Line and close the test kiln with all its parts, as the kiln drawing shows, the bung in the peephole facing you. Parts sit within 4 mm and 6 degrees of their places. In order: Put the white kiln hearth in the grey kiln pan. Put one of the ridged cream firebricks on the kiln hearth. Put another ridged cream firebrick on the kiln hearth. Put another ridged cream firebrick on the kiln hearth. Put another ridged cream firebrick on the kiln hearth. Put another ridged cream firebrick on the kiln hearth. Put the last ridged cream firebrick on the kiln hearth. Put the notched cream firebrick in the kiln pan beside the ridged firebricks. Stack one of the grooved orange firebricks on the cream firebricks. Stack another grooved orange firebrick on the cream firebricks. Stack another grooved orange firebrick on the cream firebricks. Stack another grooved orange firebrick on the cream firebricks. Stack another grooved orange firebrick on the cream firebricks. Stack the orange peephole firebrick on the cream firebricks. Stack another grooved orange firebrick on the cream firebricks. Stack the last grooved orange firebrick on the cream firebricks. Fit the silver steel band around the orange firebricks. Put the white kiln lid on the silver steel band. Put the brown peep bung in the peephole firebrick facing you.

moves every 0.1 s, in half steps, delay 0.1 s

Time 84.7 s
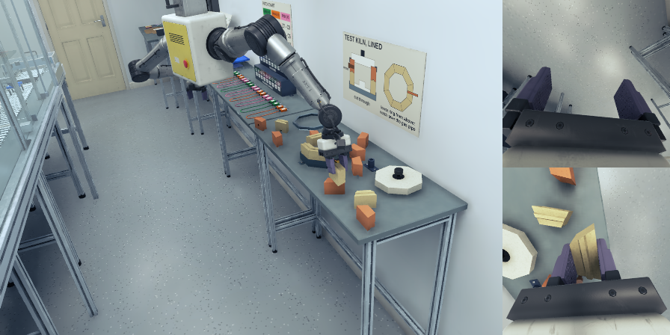C529 R550665532508595471403501476031e501561574 L394692836500600500588500453094e329628790

R482484603502522502500
R483494607502522502500
R483498607502524500500
R482500605502524500500
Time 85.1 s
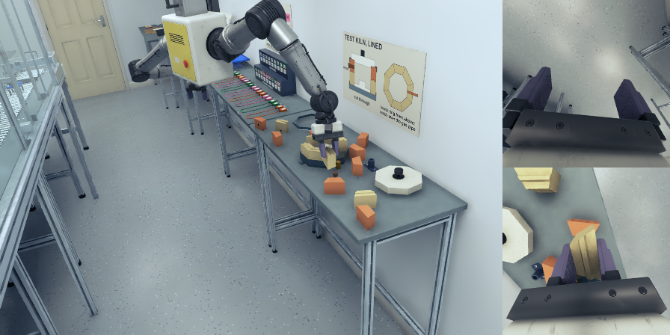C529 R546662553503595470400500492031e503549579 L394692836500600500588500453094e329628790

R480500605502524500500
R480500605502524500500
R482500605502524500500
R486500605502524502500
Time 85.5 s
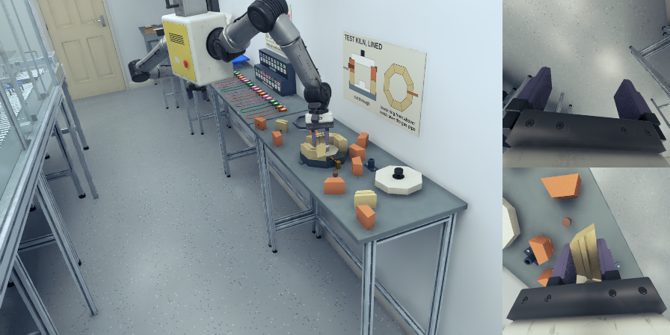C529 R542661575498596471400501510031e505545582 L394692836500600500588500453094e329628790

R483500607500524502500
R481500609500524500500
R480502605500524500500
R480506599500524500500
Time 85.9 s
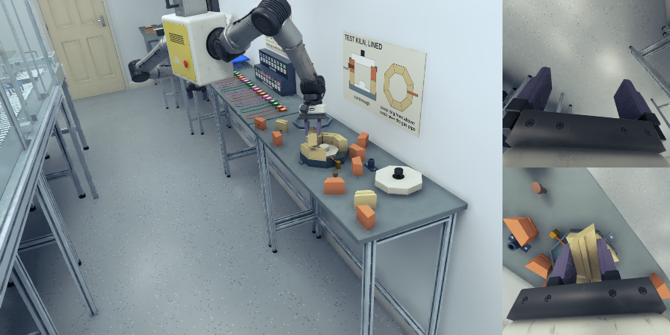C529 R538661598492596472404500527031e508548582 L394692836500600500588500453094e329628790

R480506593500522502500
R483508583500520502500
R488512563498514500500
R493514544498510500500
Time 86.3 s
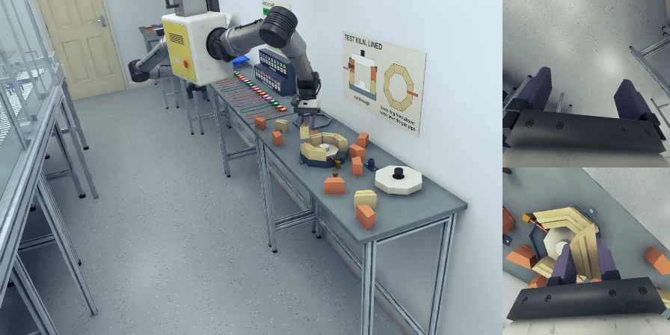C529 R534663617487595473409500542031e513558581 L394692836500600500588500453094e329628790

R497510522
hold
hold
hold
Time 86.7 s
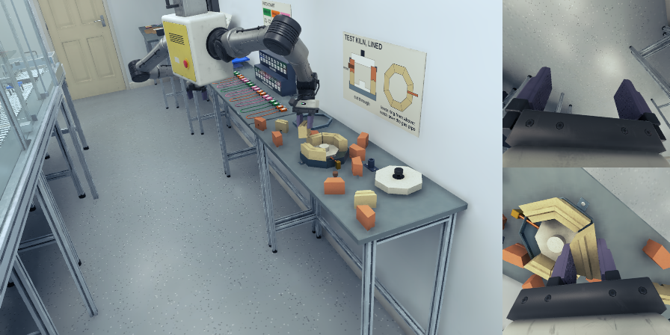C529 R534665621487595472411500545031e515564580 L394692836500600500588500453094e329628790

R500522500
R502544502
R504550502
R506542500
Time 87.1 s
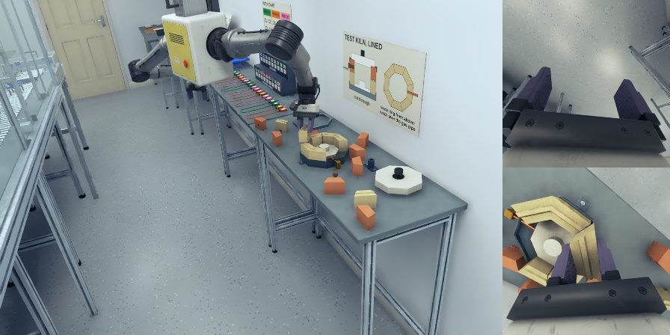C529 R534671621486595473411500545031e517568580 L394692836500600500588500453094e329628790

R506534498
R504530498
R502526500
R500520500
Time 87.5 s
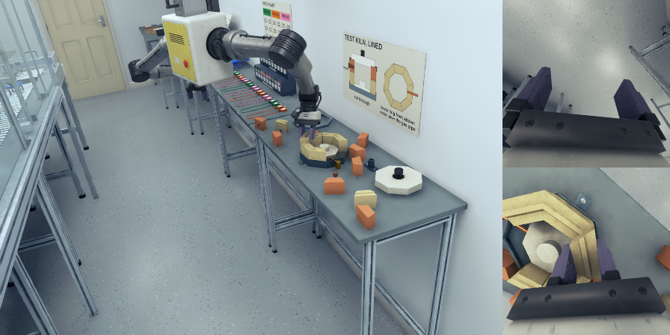C529 R535678621486595472410500545031e519576581 L394692836500600500588500453094e329628790

R498518500
R498518502
R500516502
R498514500
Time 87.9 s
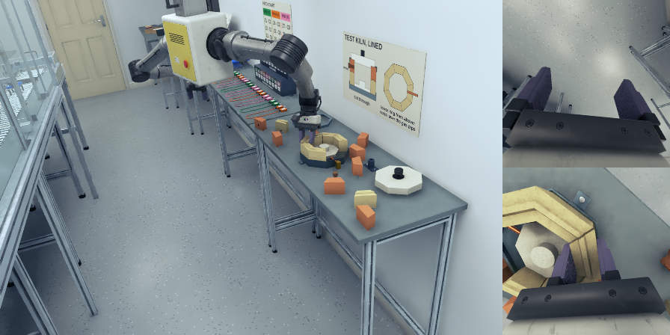C529 R535682621487595473410500545031e519580581 L394692836500600500588500453094e329628790

R498510498
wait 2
R498504498500500500514
R498504498500500500513
hold
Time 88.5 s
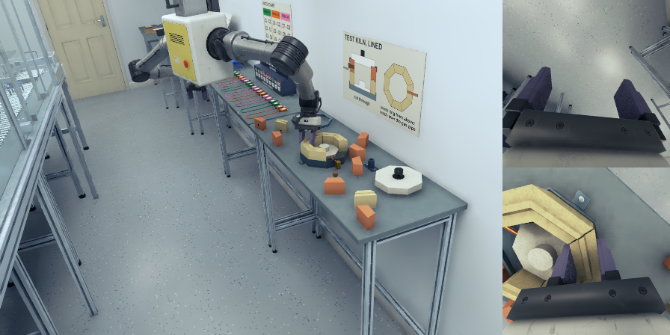C529 R535683621486595472411500545031e520581581 L395692836500600500588500453094e329628790

hold
hold
hold
R502494500
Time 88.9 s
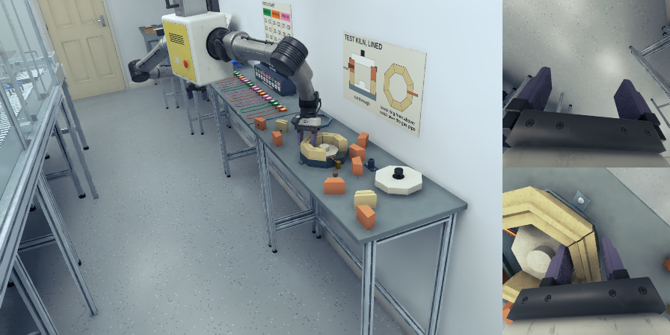C529 R535684621486595472411500545044e520582581 L394692836500600500588500453094e329628790

R500474500
R502454496502502498500
R512452471503508490500
R522464441501516482500
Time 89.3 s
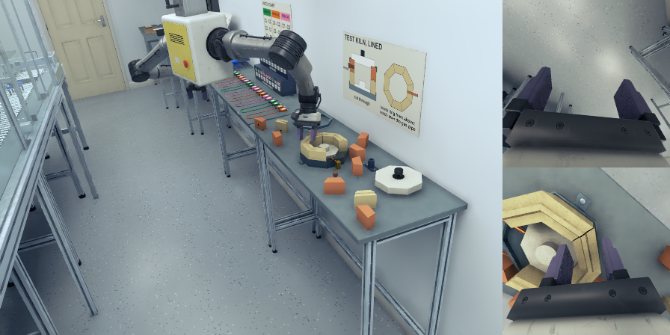C529 R535677620488596473411501546044e519576581 L394692836500600500588500453094e329628790

R527480423501524476500
R529490416504526474504
R527496416506526472500
R527498416508526472500e472466494
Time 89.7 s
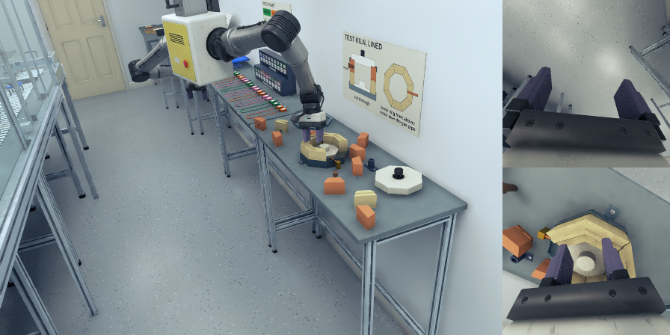C529 R541673604500597476422515560044e514561581 L394692836500600500588500453094e329628790

R527498416508526474500
R529498416508526474500
R529498418510526475500
R529498418510526475500
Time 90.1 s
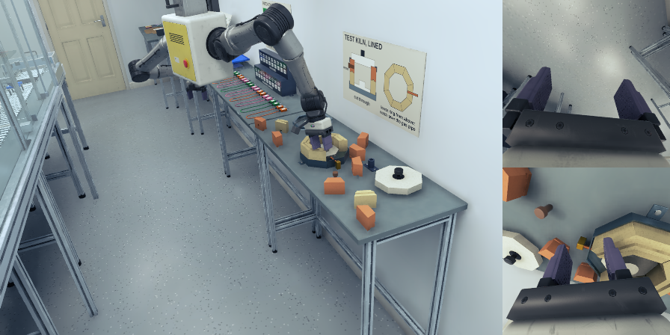C529 R547673586515597481439524575048e509555580 L394692836500600500588500453094e329628790

R529498416512524475500
R529498416512524475500
R529496416514524475503
R531496416513526477500
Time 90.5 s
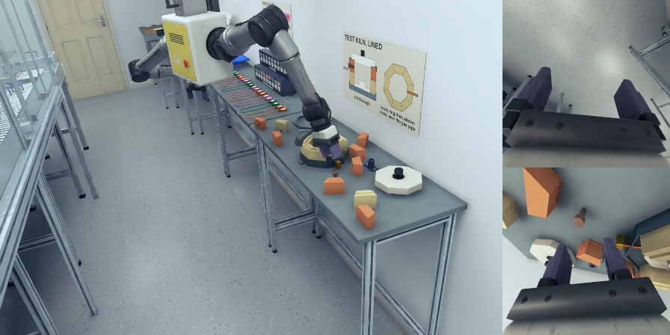C529 R554673565532594486462526588048e504556577 L394692836500600500588500453094e329628790

R531496416515524477500
R531496416515524477500
R531496414515524477494
R531498416517524477500
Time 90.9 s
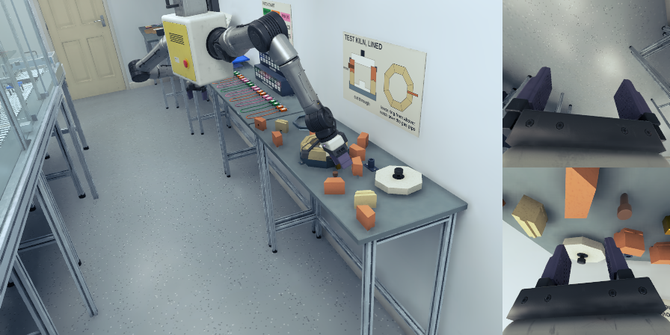C529 R559672550543590489480521596051e504559576 L394692836500600500588500453094e329628790

R529500414519524477500
R527504414519522477505
R525508419517520479500
R522512431515518481500
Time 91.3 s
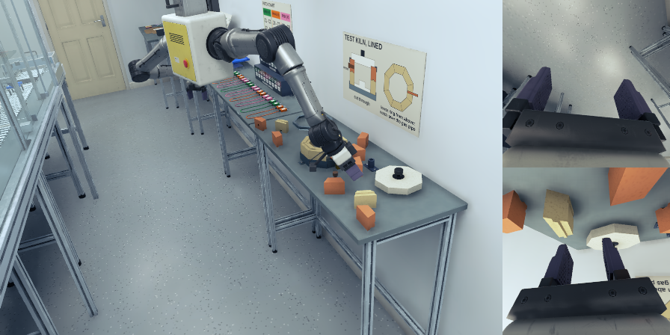C529 R565673531556583494499509600045e509569576 L394692836500600500588500453094e329628790

R517520449513514487500
R512524469508508493500
R507518486502504496500
R502508496
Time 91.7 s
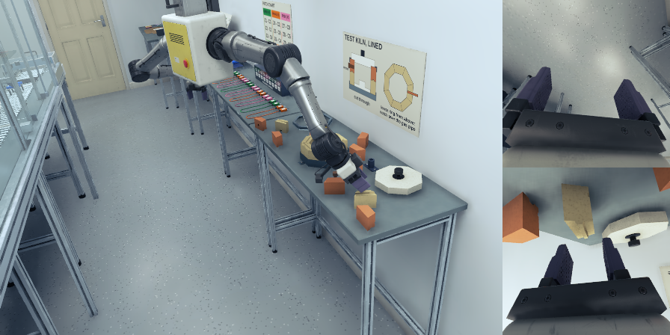C529 R569677522562578496507500600046e514583577 L394692836500600500588500453094e329628790

hold
hold
hold
hold
R500514500
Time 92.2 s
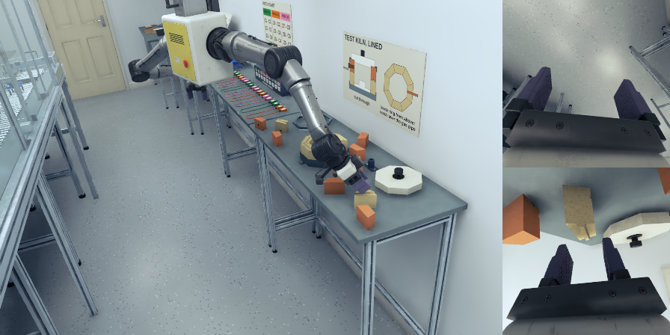C529 R569677522562578495508500600046e514585577 L394692836500600500588500453094e329628790

R500528500
R500542504
R500542502500500500491
R500536500
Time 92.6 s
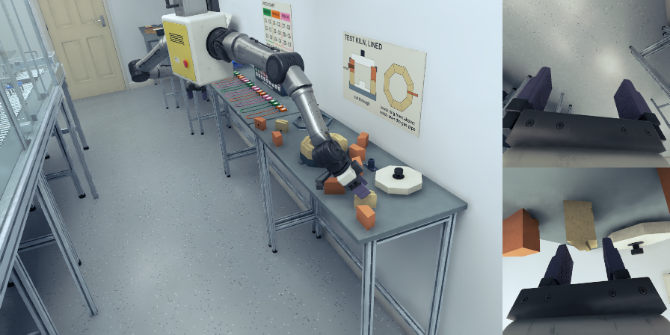C529 R569684522562578495507500600046e516593579 L394692836500600500588500453094e329628790

R500524498
R498512500
hold
R500500500
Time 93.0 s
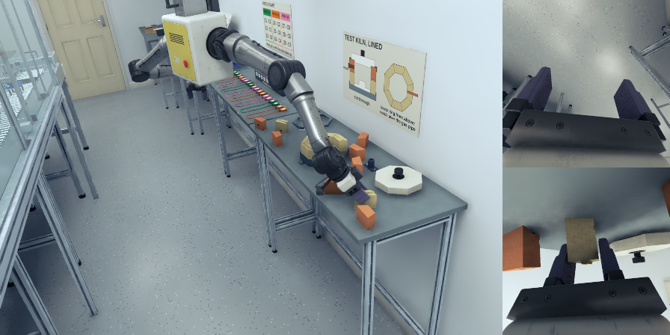C529 R568688522562578495507500600037e516597580 L394692836500600500588500453094e329628790

R502500500500500500485
hold
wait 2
R500498500
R500476500
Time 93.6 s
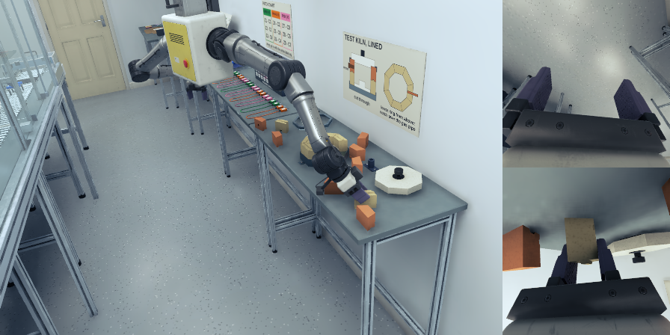C529 R569688522562578495507500600031e516597580 L394692836500600500588500453094e329628790

R500450502
R499434510500496502500
R501434522500490502500
R502454532500486504500
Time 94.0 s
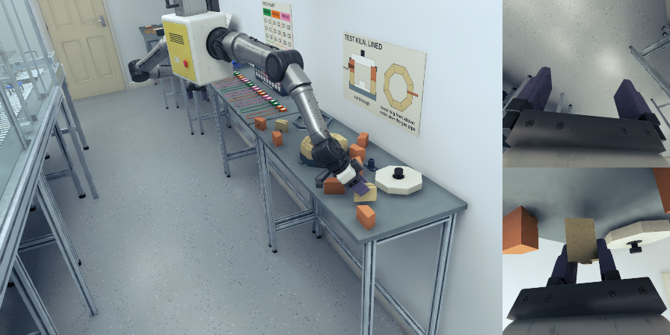C529 R568679523562578495507501600031e514586578 L394692836500600500588500453094e329628790

R500476534500486504500
R501492524
R500498508500496502500
hold
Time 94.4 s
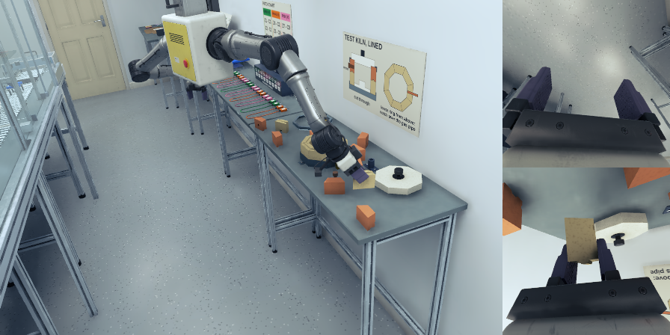C529 R569673529561580500499501600031e511576576 L394692836500600500588500453094e329628790

R500500498500500500500
R500500500
hold
R500498504500498500500
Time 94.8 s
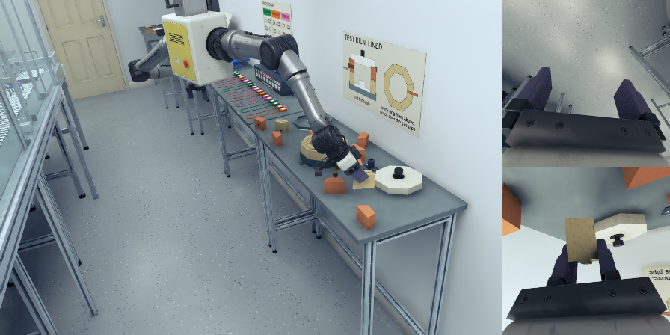C529 R569673529560580500498501600031e512576576 L394692836500600500588500453094e329628790

R501496522500492502500
R501494544500484504500
R502490568498474508500
R501486584500466508500
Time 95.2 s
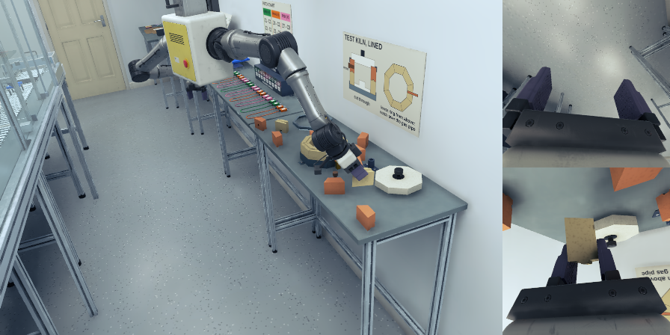C529 R569672535558581505490501599031e510571576 L394692836500600500588500453094e329628790

R498484590500462508500
R498488592502460506500
R496488594502460504500
R496488594502460502500
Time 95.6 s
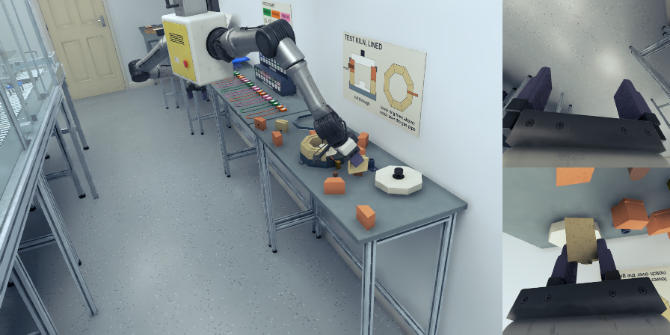C529 R569669555551584520463501593031e509563577 L394692836500600500588500453094e329628790

R496486592502460502500
R496488590504462500500
R498488592506462498500
R498488592506462498500
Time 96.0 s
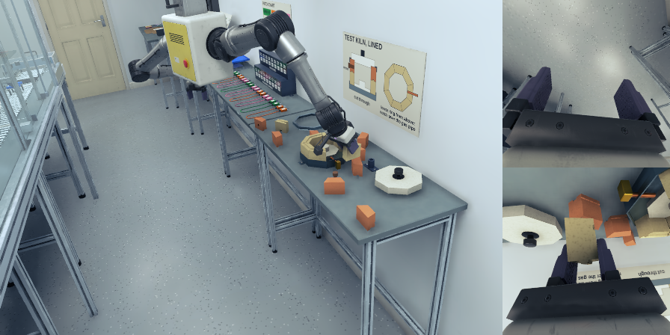C529 R568667572543584532441500581031e509559578 L394692836500600500588500453094e329628790

R498488592506462496500
R498490590506462494500
R499492584506464492500e500506498
R499494574506470492500
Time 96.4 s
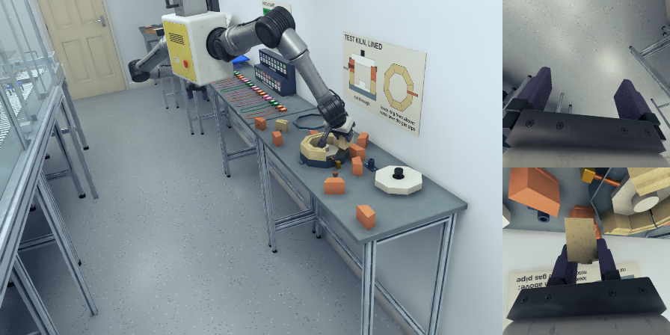C529 R568664592535581547421499561031e510557580 L394692836500600500588500453094e329628790

R501500556506478494500
R500506538506484496500
R501516522
R500526508
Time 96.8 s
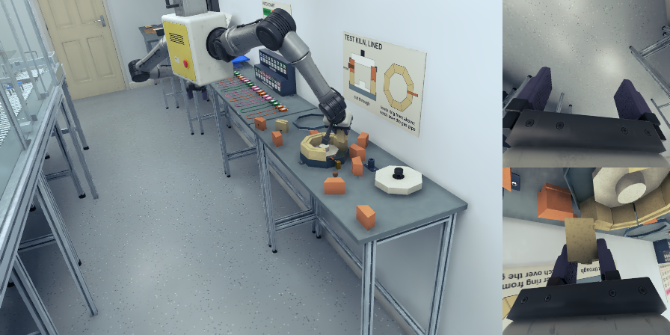C529 R568664604529578556411500546031e511559579 L394692836500600500588500453094e329628790

R500530502
R498530502
R498528502
R496530502
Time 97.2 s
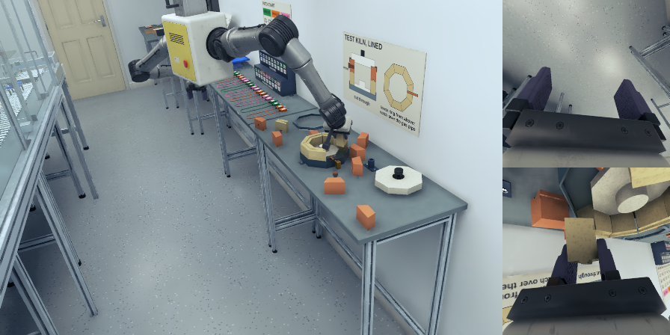C529 R568670606528577557411500545031e512565579 L394692836500600500588500453094e329628790

R494530502
R496530502
R498526500
R500520498
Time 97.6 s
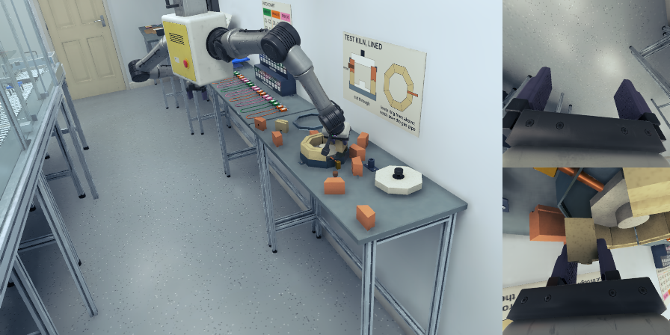C529 R567678606528577557411500545031e514571578 L394692836500600500588500453094e329628790

R500518498
R500518500
R500520500
R498524500
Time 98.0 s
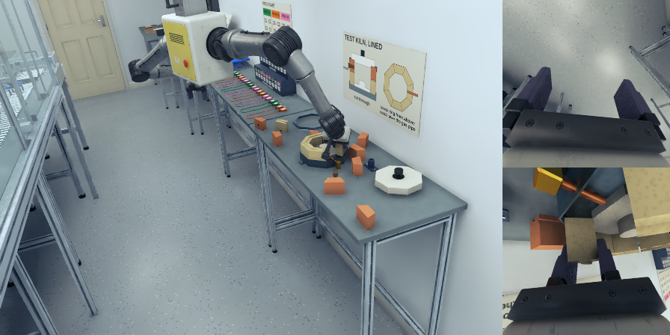C529 R567680606528577557411499545032e515573578 L395692836500600500588500453094e329628790

R496524502
hold
hold
hold
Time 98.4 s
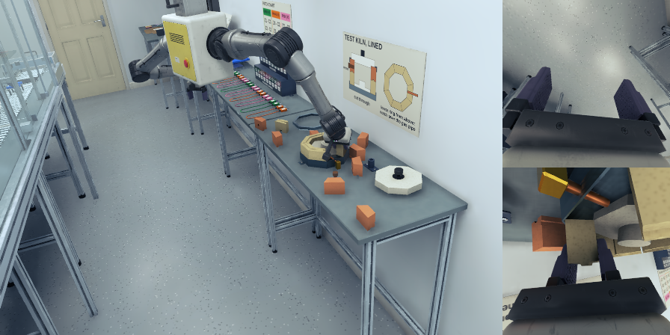C529 R568681605528577557411499545032e515574578 L395692836500600500588500453094e329628790

R494510504
R494502504
R496496504
R500492502
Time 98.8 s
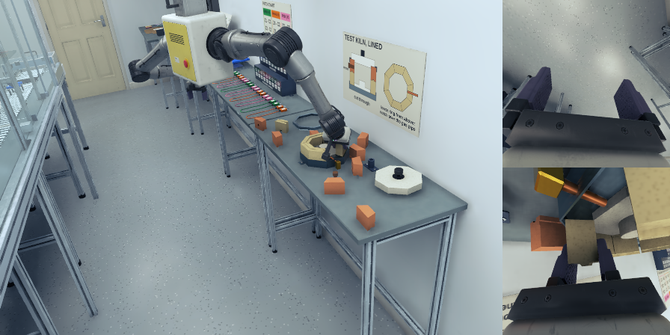C529 R567680606528577557411500545032e514573578 L394692836500600500588500453094e329628790

hold
hold
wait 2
R500500498500500498500
R500508498
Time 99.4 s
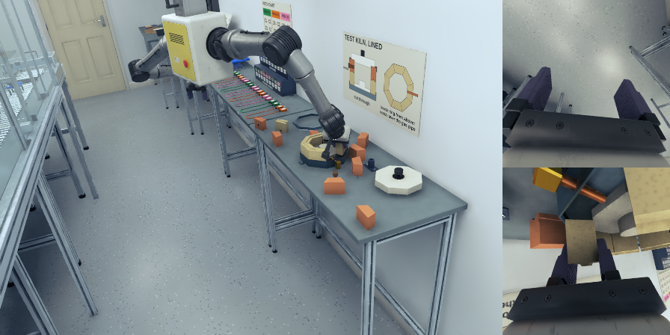C529 R567679606528577557411500545032e514572578 L394692836500600500588500453094e329628790

R500518500
R500520502
R498524502
R496524504
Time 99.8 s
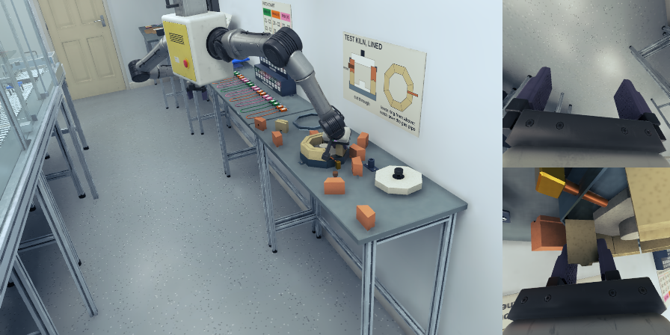C529 R567680606529577557411500545032e515573578 L395692836500600500588500453094e329628790

hold
hold
hold
hold
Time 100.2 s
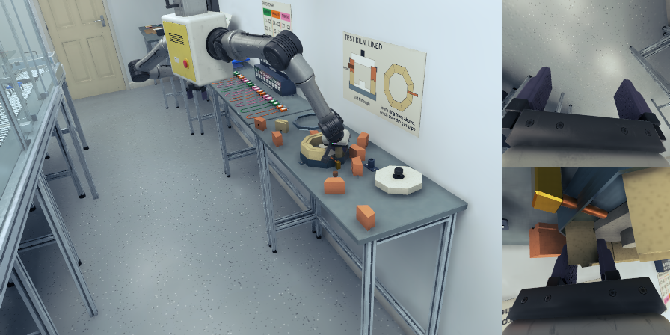C529 R567684606529577556411501545031e515575578 L394692837500600500588500453094e329628790

R500500500
R500500500500500500514
R500500500500500500512
hold
hold
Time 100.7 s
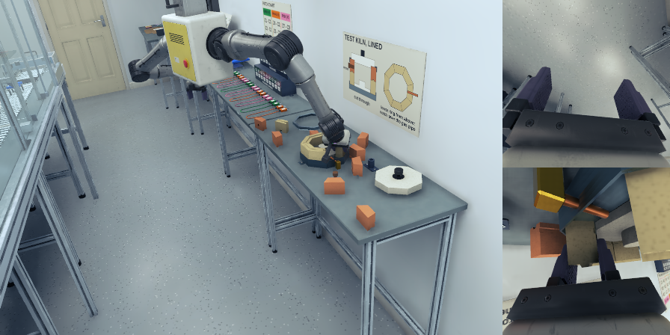C529 R567684606529577557411501545031e515576578 L394692836500600500588500453094e329628790

hold
hold
R500486500
R500462500
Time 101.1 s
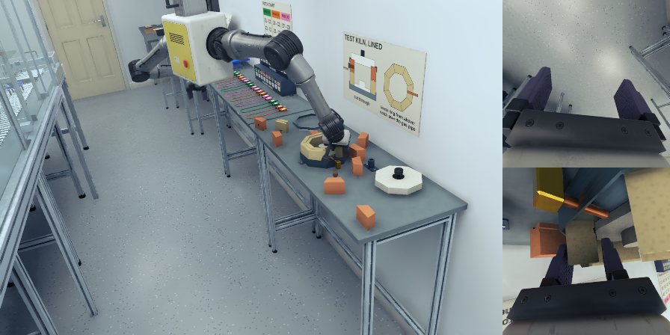C529 R567683606529577557411501545043e515575578 L394692836500600500588500453094e329628790

R496444508500504504500
R487440523499510512500
R477452541501516518505
R471472550501522522500
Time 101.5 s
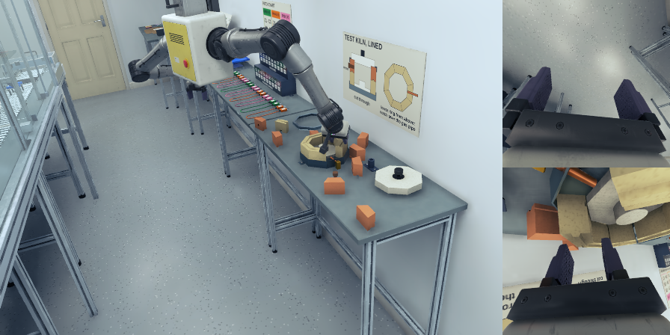C529 R565672609528579555413496550043e513563579 L394692836500600500588500453094e329628790

R467488554500526526500
R466496556500528526500
R469500554500528526500
R467504554500528526500
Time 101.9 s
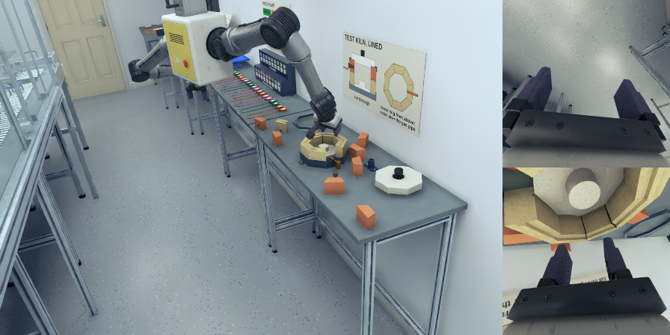C529 R559669619524583551425483563048e514558582 L394692836500600500588500453094e329628790

R467504554499528524500
R467504554497528524500
R467506554497528524503
R467506554499528522500
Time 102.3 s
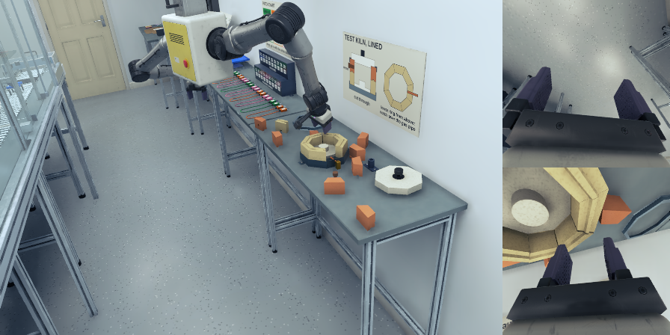C529 R552670631518587545444472578048e519556586 L394692836500600500588500453094e329628790

R467506554499530522500
R467506554497530522500
R469506554495530522503
R467506552495530522494
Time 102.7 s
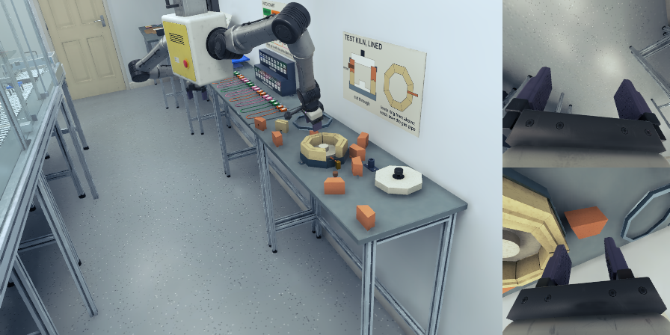C529 R545672643513591540468466588051e524558589 L394692836500600500588500453094e329628790

R465506552495530520500e514534501
R465506554495530520500
R466506556495530520504
R466504556495532518500
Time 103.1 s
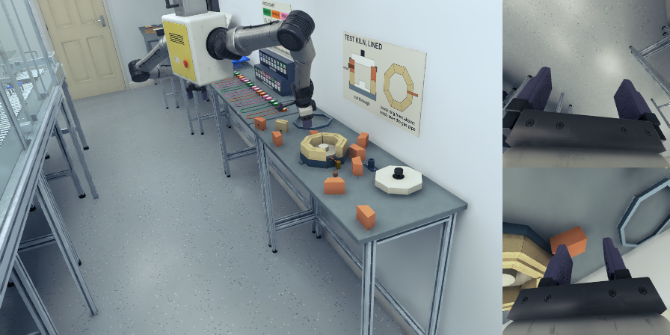C529 R537673654507594533494467594045e527565589 L394692836500600500588500453094e329628790

R466504556493532518500
R465506552493532518500e440666460
R465508552491532517500e435684478
R469508554491532515500e447676509
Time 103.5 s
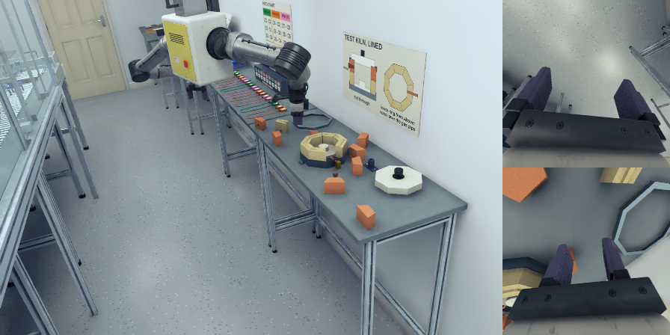C529 R530674666501596527521473594045e520591582 L394692836500600500588500453094e329628790

R468506556491532515500
R469506552489532515500
R469508552489532515500
R469508554489532515500
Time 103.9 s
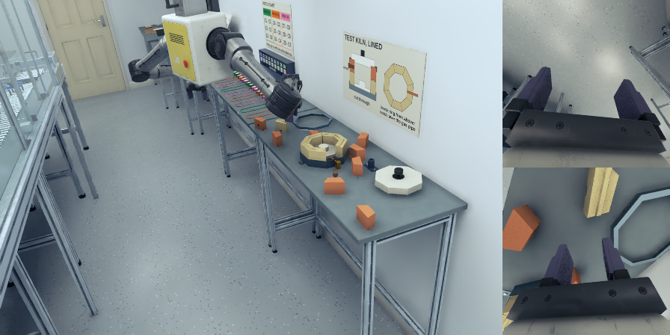C529 R523675677496598521545483587045e512624587 L394692836500600500588500453094e329628790

R469510550489530513500e502578564
R471510546489528511500e502562560
R476510537491524509500e497552552
R482512529494518506500
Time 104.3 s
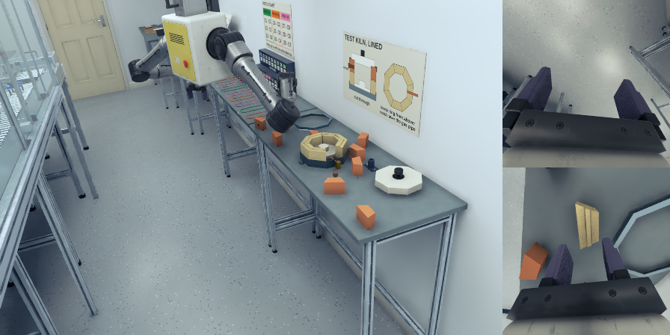C529 R516677688490598515565495576045e512642601 L394692836500600500588500453094e329628790

R489512517496510504500
R496506508498504502500
hold
R500500498
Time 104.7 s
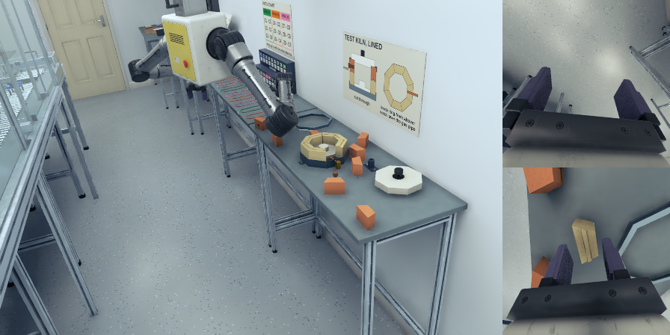C529 R514679693488598512572500570045e510648607 L394692836500600500588500453094e329628790

hold
R500506500
R500518500
R498530500
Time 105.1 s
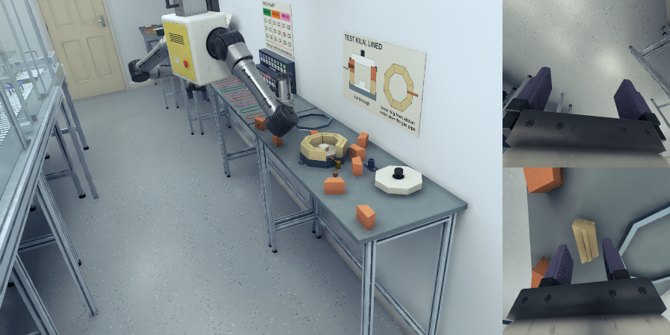C529 R514679692488598512572500570045e510648607 L394692836500600500588500453094e329628790

R498536500
R500536500500500500492
R502526500
R502516500
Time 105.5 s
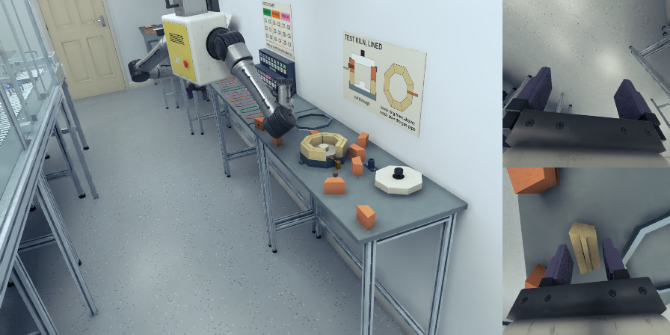C529 R513686692488598512572500570045e508650606 L394692836500600500588500453094e329628790

hold
R498502500
R498500502500500500484
hold
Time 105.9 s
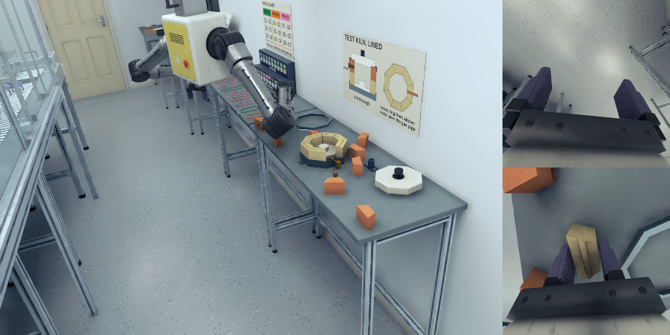C529 R514689692488598512572500570037e507650606 L394692836500600500588500453094e329628790

hold
hold
R502496500
R502476500
